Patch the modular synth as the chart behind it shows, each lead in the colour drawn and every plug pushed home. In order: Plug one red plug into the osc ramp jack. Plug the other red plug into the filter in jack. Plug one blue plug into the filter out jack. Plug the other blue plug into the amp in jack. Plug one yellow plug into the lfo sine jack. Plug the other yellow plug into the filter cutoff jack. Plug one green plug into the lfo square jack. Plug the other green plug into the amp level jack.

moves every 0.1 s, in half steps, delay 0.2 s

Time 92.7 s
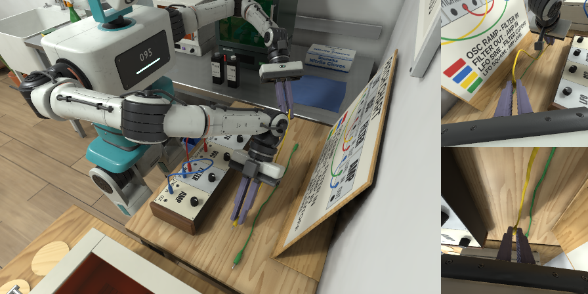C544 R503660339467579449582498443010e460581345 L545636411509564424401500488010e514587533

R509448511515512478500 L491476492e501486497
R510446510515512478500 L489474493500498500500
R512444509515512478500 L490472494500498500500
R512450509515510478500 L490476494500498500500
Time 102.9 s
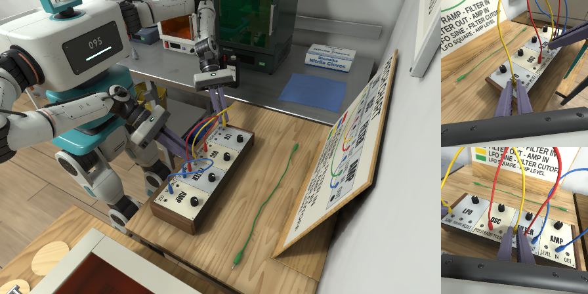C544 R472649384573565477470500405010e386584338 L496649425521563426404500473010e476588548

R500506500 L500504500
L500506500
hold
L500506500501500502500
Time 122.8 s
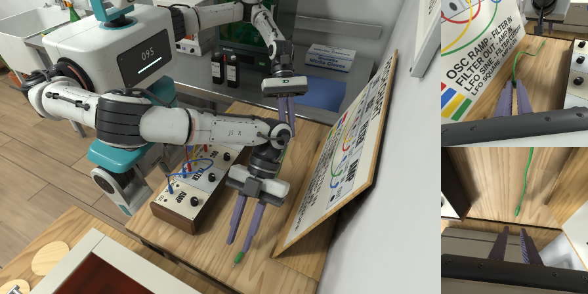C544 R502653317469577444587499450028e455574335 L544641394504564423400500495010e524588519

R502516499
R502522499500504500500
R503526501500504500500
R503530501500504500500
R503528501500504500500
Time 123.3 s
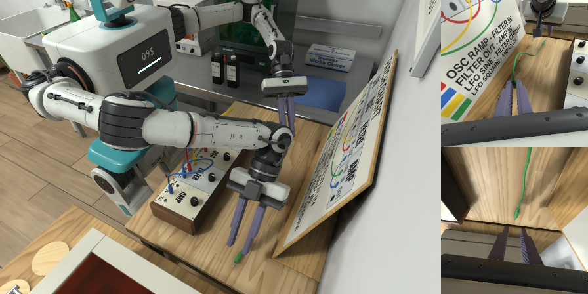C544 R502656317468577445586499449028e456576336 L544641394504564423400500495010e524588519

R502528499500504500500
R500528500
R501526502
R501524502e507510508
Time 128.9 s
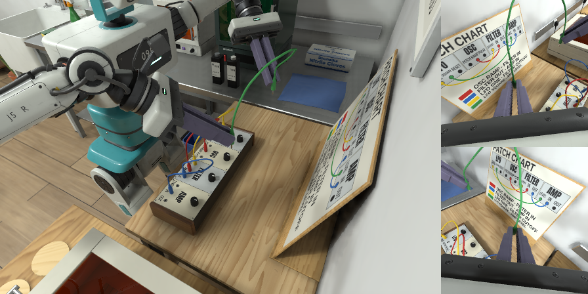C544 R499596346575565513518499402010e383573306 L528596396527564428406499465010e520564518

hold
hold
B498500500
B490500500
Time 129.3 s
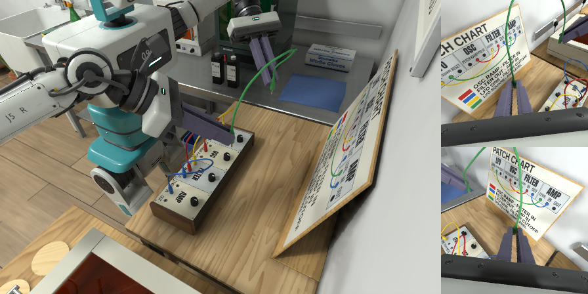C544 R499595346575564514518500402010e383573306 L528596396527564428406499465010e520564518

R498500501 B477500500
R495498503499500498500 B464500500
B453500501
B444500501
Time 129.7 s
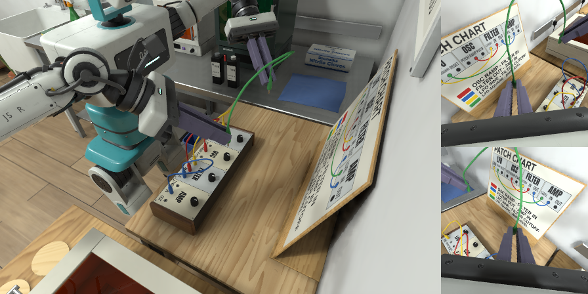C544 R496596348575565514518501402010e379573308 L525596398526564428406499465010e516564520

B440500501
B440500500
B443500500
B449500500
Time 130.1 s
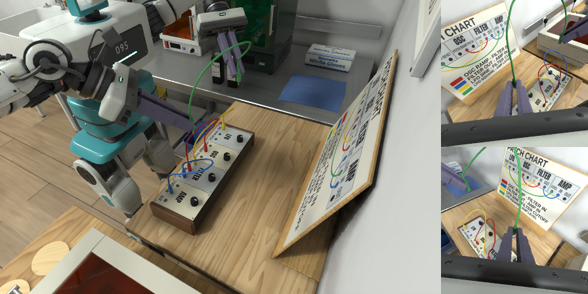C544 R478596358575564514518500402010e359573319 L507596408527564428406499465010e495564532

B459500501
B471500501
B485500500
hold
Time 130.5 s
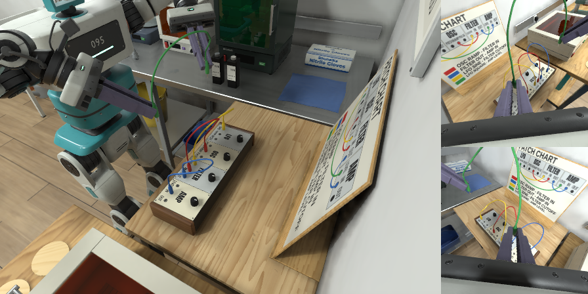C544 R457595370576564514518500402010e339573330 L485595420527564428406499465010e476564543

hold
hold
hold
hold
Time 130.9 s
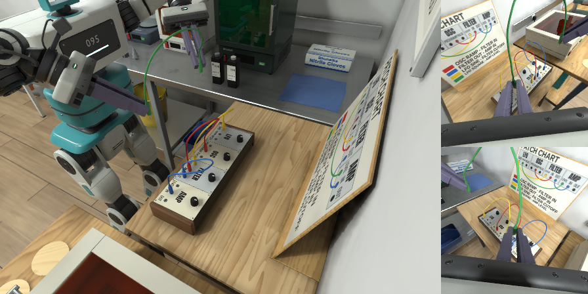C544 R452595372576564514518500402010e336573332 L481596422527564428406499465010e472564545

hold
hold
hold
hold
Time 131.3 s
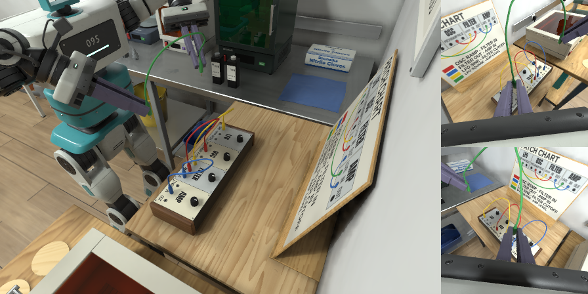C544 R452595372576564514518500402010e336573332 L481596422527564428406499465010e472564545

R502514499500504500500 L503514501500496500500
R502530496500510500500 L505530502500490500500
R502544496500514500500 L504546500500486500500
R500554496500518500500 L503554498500482500500
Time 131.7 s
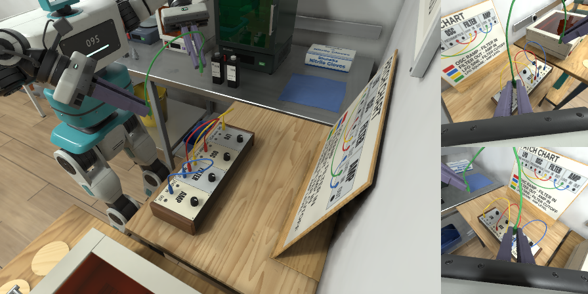C544 R452597372576564513517500401010e336573332 L481597422528564428407499464010e472564545

R500558496500518500500 L503556498500480500500
R502556496500518500500 L504558500500482500500
R505556497500518500500 L506558499500482500500
R507556496500520500500 L509558500500480500500e514510467
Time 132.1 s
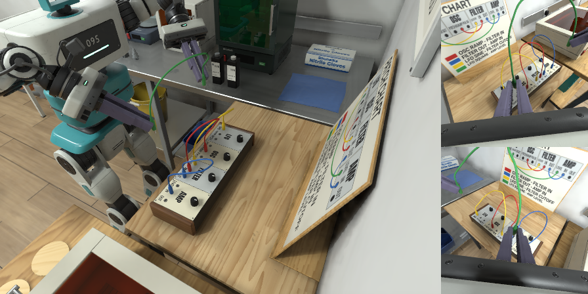C544 R453606371577564505506500400010e336575331 L482606422535564432411499454010e475566541

R503556494499520503500e530500497 L506554499500480500500
R502552492498518501500 L502550499500482500500
R505552493500518500500 L504552500500482500500
R506554494500518500500 L507556501500482500500
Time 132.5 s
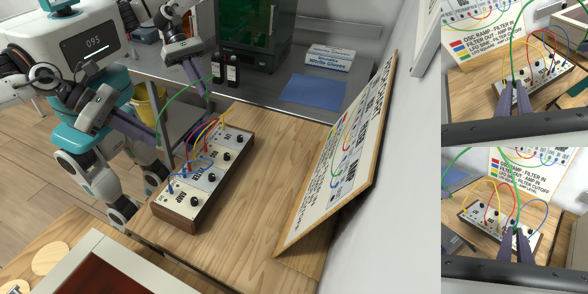C544 R454620370576565493490500400010e342577331 L483620422546564438420499440010e478569534

R506554494500518500500 L510554497499482498500
R506554494500516500500 L511552496499484498500
R509552492500510500500e532514500 L514552497502490499500e508524473
R516550491500506500500 L517550497
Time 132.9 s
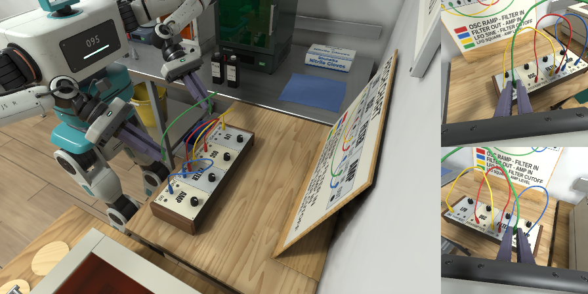C544 R455632369574564482477500403010e350580330 L485632422554563445429499430010e481575525

R519544489 L519546494500496500500
R519540489500502500500 L520540491
R515530487500502500500 L517530490500498500500
R512522489 L512520493
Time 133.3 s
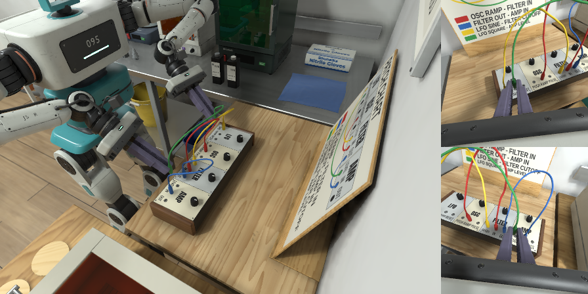C544 R458642367573564478471500404010e356583330 L488643421557563448433500426010e483581520

R506510494 L505510497
L503504501
R500500500
hold
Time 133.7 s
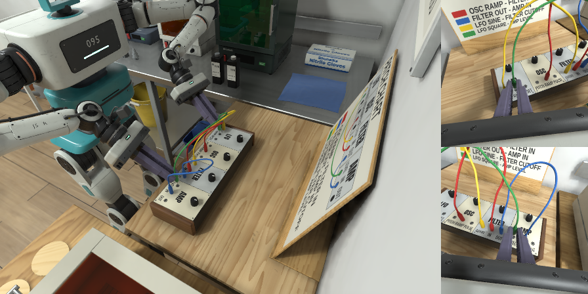C544 R461647365573564477470500404010e358586330 L491648419558563449434500425010e483584519

hold
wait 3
R502498499 L502498499
hold
hold
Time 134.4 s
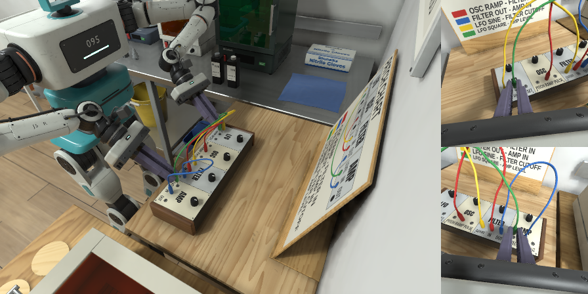C544 R461647365573564477470500404010e358586330 L491648419558563449434500425010e483584519

hold
R498504501 L499502498
R496506500 Le500496491
R496506500 L498502497500498500500
R497506499
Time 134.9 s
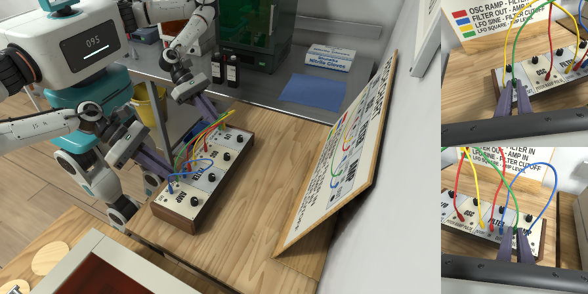C544 R461647365573564477470500404010e358586330 L492648419558563449434500425010e483584519

R497504499 L499502498
hold
hold
hold
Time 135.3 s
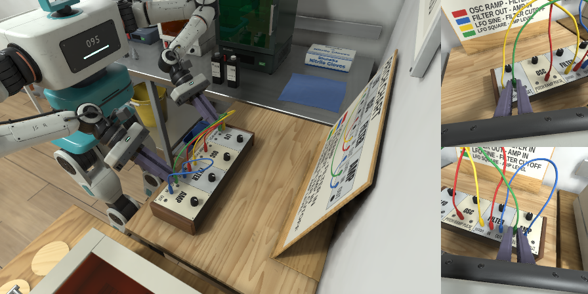C544 R461649364573564477470500404010e358587330 L491648418558563449434500424010e483584518

R503500501500502500500 L498502501499500498500
hold
L498504501
R500502500 L498504501500502500500
R500504500 L497504499
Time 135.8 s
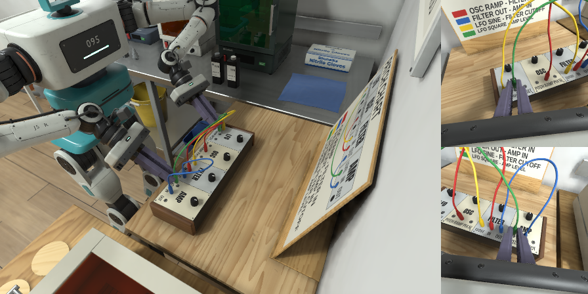C544 R461649365573564477470500405010e359587330 L491648419559563449434500424010e483585518

R500506500 L498506501
R500506500 L500506500
L500508500
R500504500
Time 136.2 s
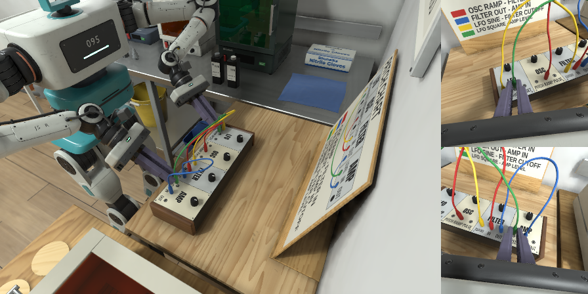C544 R461649365573564477470500405010e359587330 L491649419559562448434500425010e483585518

R501504502
L499508498
hold
hold
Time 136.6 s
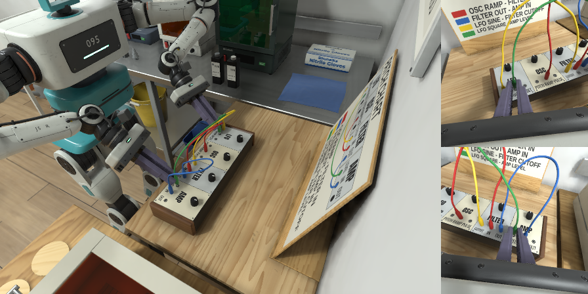C544 R461650365573564476469500405010e359588330 L491649419559562448434500425010e483586518

L497506499
hold
L498504501
L498506501
hold
